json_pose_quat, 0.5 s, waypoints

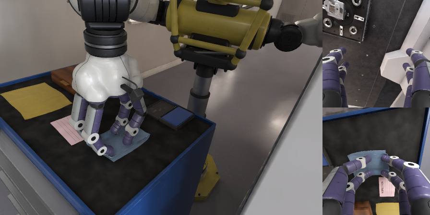R 881 -58 26, -3 1 -100, 93 -37 -3, 30, tips 29 -28 235, 29 28 235, -29 28 235, -29 -28 235. L 517 867 134, 0 0 -100, 0 -100 0, 202, tips 29 117 235, 29 -117 234, -29 -117 234, -29 117 234. Camera 1250 206 417, -79 -29 -54, -40 91 10
{"right": {"position": [0.881, -0.058, 0.026], "rotation": [0.013, -0.828, -0.560, 0.007], "gripper": 0.030, "thumb": [0.029, -0.028, 0.235], "index": [0.029, 0.028, 0.235], "middle": [-0.029, 0.028, 0.235], "ring": [-0.029, -0.028, 0.235]}, "left": {"position": [0.517, 0.867, 0.134], "rotation": [0.001, -1.000, 0.000, 0.000], "gripper": 0.202, "thumb": [0.029, 0.117, 0.235], "index": [0.029, -0.117, 0.234], "middle": [-0.029, -0.117, 0.234], "ring": [-0.029, 0.117, 0.234]}}

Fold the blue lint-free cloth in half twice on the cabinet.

{"right": {"position": [0.884, -0.058, 0.020], "rotation": [0.009, -0.828, -0.560, 0.005], "middle": [-0.029, 0.029, 0.235], "ring": [-0.029, -0.029, 0.235]}, "left": {"position": [0.517, 0.868, 0.134], "rotation": [0.000, -1.000, 0.000, 0.000]}}
